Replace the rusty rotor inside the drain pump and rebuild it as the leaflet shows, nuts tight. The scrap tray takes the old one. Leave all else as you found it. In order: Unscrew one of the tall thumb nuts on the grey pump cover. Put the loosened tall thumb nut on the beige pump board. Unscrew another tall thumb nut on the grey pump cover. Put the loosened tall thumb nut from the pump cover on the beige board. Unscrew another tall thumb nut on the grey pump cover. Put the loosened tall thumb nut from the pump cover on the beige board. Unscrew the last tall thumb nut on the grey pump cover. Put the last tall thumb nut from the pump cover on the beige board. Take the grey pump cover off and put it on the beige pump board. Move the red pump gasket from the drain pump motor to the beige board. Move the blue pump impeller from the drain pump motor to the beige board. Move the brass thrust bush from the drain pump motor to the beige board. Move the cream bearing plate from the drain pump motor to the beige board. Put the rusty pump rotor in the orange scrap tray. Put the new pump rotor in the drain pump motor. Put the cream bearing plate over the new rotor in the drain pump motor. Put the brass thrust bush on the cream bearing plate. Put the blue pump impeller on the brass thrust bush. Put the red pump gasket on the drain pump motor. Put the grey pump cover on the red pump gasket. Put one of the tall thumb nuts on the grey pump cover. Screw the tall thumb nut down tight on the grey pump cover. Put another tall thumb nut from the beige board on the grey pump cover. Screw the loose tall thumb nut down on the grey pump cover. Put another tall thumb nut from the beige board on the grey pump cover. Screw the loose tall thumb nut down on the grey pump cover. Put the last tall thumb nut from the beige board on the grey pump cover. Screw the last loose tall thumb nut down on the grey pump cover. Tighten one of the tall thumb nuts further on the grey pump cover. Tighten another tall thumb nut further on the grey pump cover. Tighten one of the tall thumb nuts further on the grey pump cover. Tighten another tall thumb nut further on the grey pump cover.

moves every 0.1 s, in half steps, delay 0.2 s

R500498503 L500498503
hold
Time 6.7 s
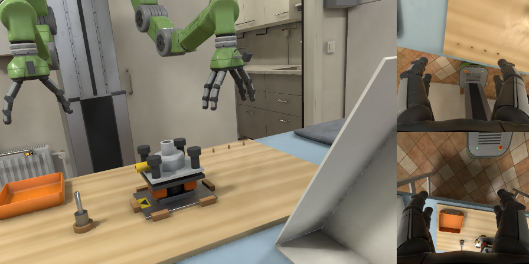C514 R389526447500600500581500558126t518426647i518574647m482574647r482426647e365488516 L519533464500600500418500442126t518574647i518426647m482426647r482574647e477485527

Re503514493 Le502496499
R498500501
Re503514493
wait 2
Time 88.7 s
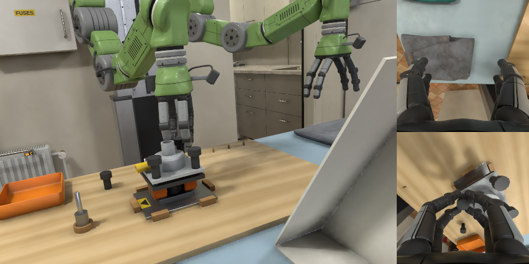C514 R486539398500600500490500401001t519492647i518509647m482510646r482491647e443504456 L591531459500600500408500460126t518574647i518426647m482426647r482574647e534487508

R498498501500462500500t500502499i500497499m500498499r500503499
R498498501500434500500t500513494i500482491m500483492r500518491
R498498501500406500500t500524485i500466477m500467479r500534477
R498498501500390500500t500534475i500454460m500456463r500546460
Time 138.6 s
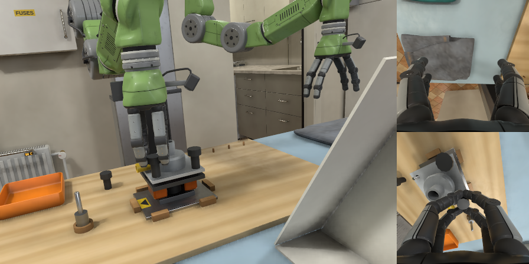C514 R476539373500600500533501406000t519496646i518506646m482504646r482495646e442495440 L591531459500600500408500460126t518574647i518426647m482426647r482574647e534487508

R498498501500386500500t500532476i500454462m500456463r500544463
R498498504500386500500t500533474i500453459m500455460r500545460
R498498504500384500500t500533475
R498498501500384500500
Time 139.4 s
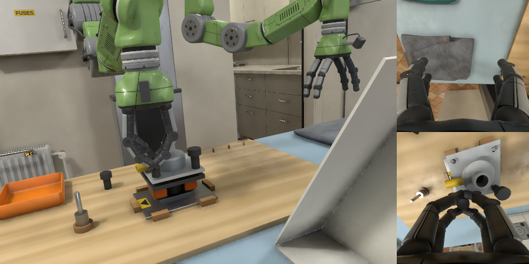C514 R475539373500600500592500539000t519497645i518506646m482503646r482495646e442493441 L590531459500600500408500460126t518574647i518426647m482426647r482574647e534487508

R498498504500386500500
R498498504500384500500
R498498504500384500500
R498498504500386500500e500496497
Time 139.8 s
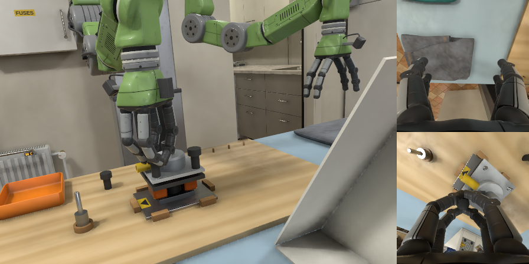C514 R475539373500600500529500596000t519497645i518506646m482503646r482495646e442492441 L591531459500600500408500460126t518574647i518426647m482426647r482574647e534487508

R498498504500386500500
R497498502500386500500
R497498502500386500500
R498498501500386500500
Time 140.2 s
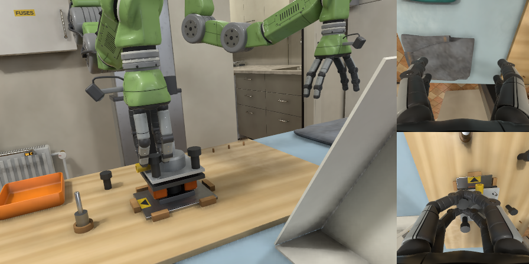C514 R475539373500600500437500578000t519497645i518506646m482503646r482495646e442491441 L591530459500600500408500460126t518574647i518426647m482426647r482574647e534487508

R498498501500384500500
R498498504499384498500
R497498502499386498500
R498498501500386500500
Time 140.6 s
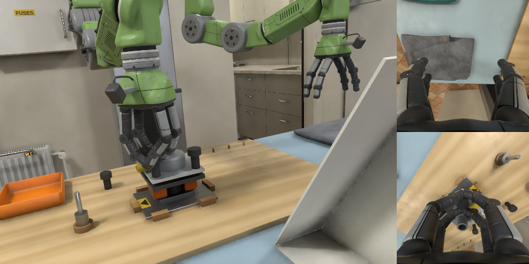C514 R475539373500600500401500512000t519497645i518506646m482504646r482495646e442489441 L591531459500600500408500460126t518574647i518426647m482426647r482574647e534487508

R500498503500386500500e500492497
R500498503500386500500
R500498503500394500500
R500498503500434500500
